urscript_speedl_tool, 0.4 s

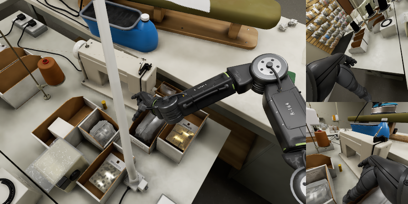R -62 691 423, -63 78 -5, -9 0 100, 59, tips 12 -10 103, 13 86 105, 5 37 63, -9 33 55, -18 32 50. L -70 540 -183, 0 100 0, 98 0 18, 81, tips 13 10 103, 18 -89 104, 3 -89 105, -11 -90 102, -24 -88 86. Camera 835, 1 84 54, 100 -2 0

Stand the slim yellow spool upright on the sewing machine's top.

speedl(in_tool([0.024, 0.023, 0.031, -0.01, 0.00, 0.02]), a=5) # right
rq_move(98) # right
set_thumb([0.000, 0.017, 0.002]) # right
set_index([0.000, -0.011, 0.002]) # right
set_middle([0.003, 0.000, 0.000]) # right
set_ring([0.000, 0.000, 0.000]) # right
set_little([0.000, 0.000, 0.000]) # right
speedl(in_tool([0.000, 0.000, 0.000, 0.00, 0.00, 0.00]), a=5) # left
rq_move(0) # left
set_thumb([0.000, 0.000, 0.000]) # left
set_index([0.000, 0.000, 0.000]) # left
set_middle([0.000, 0.000, 0.000]) # left
set_ring([0.000, 0.000, 0.000]) # left
set_little([0.000, 0.000, 0.000]) # left
